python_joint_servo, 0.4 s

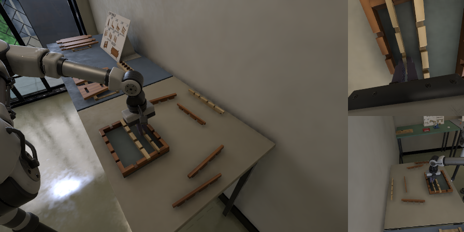R joints -89 103 102 128 86 72 55, 579 169 37, 0 -1 -100, -100 4 0, 7. Torso joints 608. Base. Camera 391 -282 542, 46 59 -67, 78 -62 -1
arm.servo_j([-1.545, 1.805, 1.776, 2.227, 1.496, 1.260, 0.969])
arm.gripper.move(0.007)
torso.move(0.608)
base.move(0.000, 0.000, 0.000)

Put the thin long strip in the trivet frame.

arm.servo_j([-1.538, 1.803, 1.789, 2.231, 1.513, 1.254, 0.954])
arm.gripper.move(0.000)
